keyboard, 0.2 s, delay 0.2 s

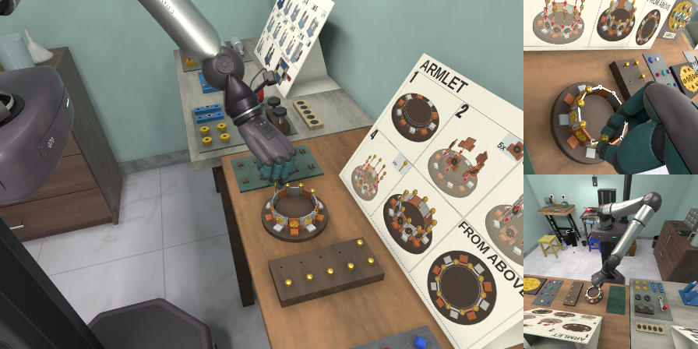R -3 458 520, -7 99 -8, 77 0 -64, 0, tips 16 36 124, 17 55 125, 7 45 62, -10 43 56, -22 41 51. Base. Camera 525, -4 64 77, 100 7 0

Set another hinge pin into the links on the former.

> f3 w1 thumb 0 -2 1 index -1 4 2
